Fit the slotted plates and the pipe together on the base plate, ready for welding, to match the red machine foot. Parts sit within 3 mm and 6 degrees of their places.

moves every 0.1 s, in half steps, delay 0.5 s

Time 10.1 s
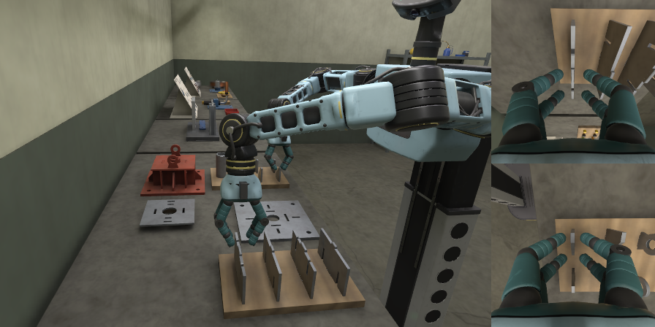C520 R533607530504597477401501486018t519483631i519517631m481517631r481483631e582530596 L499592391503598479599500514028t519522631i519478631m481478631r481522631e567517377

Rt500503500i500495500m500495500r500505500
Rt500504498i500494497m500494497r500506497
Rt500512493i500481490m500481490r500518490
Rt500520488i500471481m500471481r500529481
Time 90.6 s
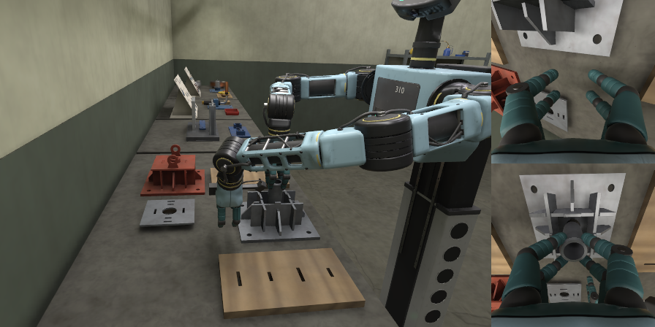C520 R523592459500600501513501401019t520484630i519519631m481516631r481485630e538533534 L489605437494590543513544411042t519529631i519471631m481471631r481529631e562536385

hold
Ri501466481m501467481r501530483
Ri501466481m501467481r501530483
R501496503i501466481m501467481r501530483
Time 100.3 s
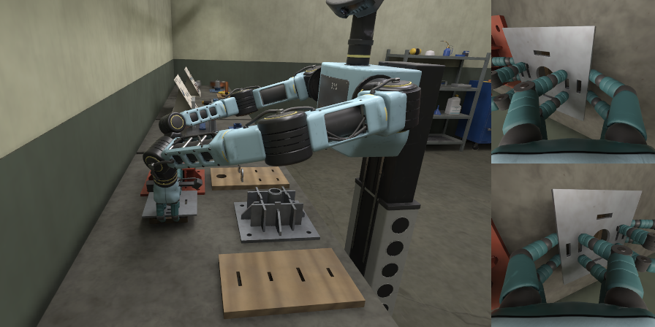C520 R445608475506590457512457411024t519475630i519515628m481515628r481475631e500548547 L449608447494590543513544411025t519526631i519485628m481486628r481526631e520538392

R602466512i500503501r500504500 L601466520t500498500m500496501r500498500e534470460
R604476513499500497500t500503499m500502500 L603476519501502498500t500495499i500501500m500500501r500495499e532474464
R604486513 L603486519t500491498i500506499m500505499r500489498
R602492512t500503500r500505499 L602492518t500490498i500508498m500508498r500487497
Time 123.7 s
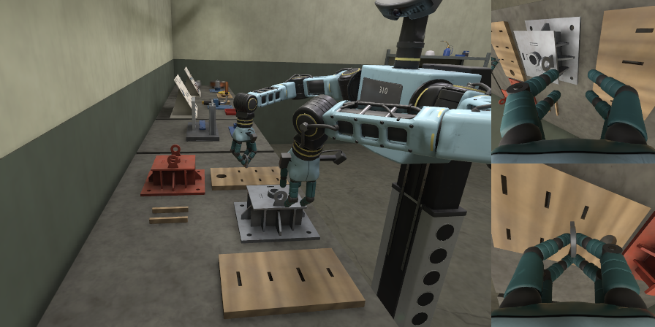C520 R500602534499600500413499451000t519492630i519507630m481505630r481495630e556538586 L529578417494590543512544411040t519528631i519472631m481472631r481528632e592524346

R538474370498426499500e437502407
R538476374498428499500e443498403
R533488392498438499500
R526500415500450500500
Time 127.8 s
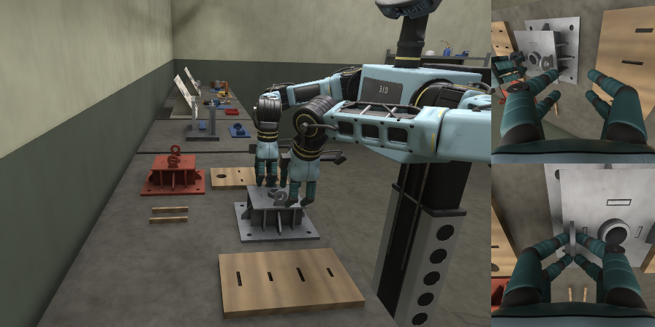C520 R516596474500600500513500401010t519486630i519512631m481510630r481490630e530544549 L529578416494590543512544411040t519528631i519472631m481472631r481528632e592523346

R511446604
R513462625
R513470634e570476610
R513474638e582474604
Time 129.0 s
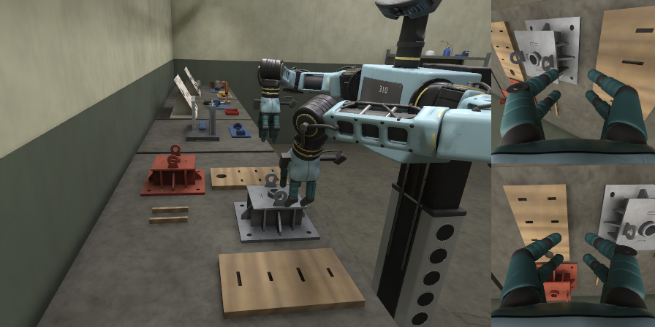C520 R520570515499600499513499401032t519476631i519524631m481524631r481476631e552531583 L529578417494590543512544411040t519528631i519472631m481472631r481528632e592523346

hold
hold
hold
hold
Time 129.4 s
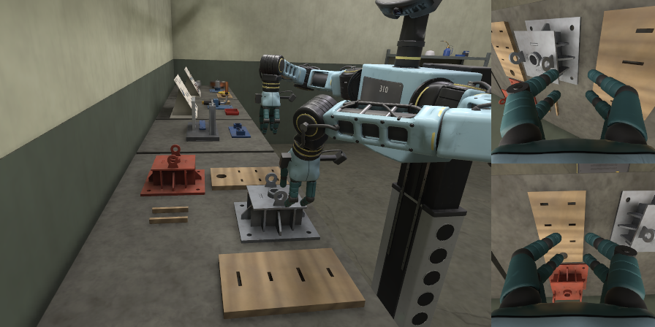C520 R521568528500600499513499401032t519476631i519524631m481524631r481476631e563528591 L529578417494590543512544411040t519528631i519472631m481472631r481528632e592523346

R503498499
hold
hold
hold
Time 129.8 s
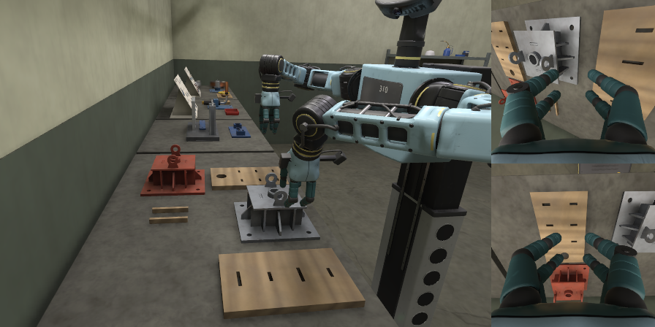C520 R521568529500600500513500401032t519476631i519524631m481524631r481476631e563528591 L529578417494590543512544411040t519528631i519472631m481472631r481528632e592523346

hold
hold
hold
hold
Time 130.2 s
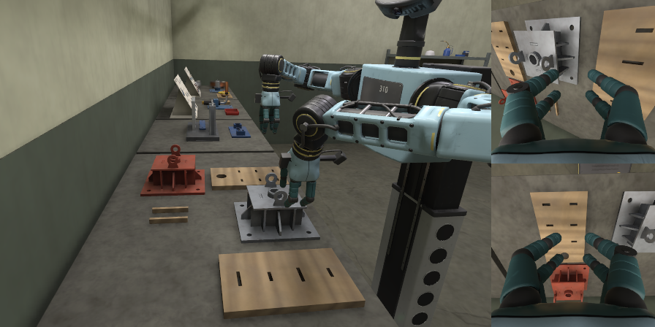C520 R521568529500600500513500401032t519476631i519524631m481524631r481476631e563528590 L529578417494590543512544411040t519528631i519472631m481472631r481528632e592523346

hold
hold
hold
hold
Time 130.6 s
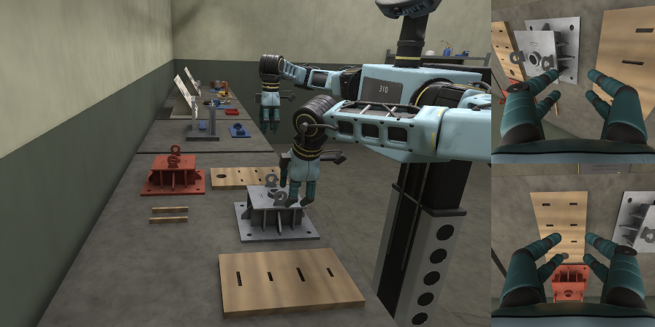C520 R521568528500600500513500401032t519476631i519524631m481524631r481476631e563528590 L529578417494590543512544411040t519528631i519472631m481472631r481528632e592523346

done
